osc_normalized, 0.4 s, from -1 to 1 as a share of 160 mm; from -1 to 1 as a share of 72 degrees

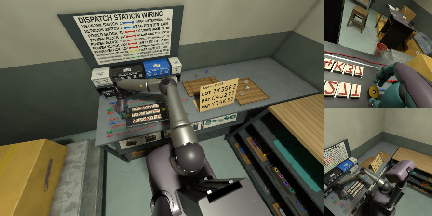R 504 248 59, -3 -10 -99, -89 47 -2, 34, tips 15 22 124, 24 71 126, 6 72 126, -10 40 65, -22 40 59. Base. Camera 12 131 772, 53 -18 -83, -32 -95 0

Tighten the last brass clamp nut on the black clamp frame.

[-0.001, -0.002, 0.001, -0.033, -0.010, 0.684, 0.29, 0.000, 0.000, 0.000, 0.000, 0.000, 0.000, 0.000, 0.000, 0.000, 0.000, 0.000, 0.000, 0.006, -0.007, 0.004, 0.000, 0.000, 0.000]
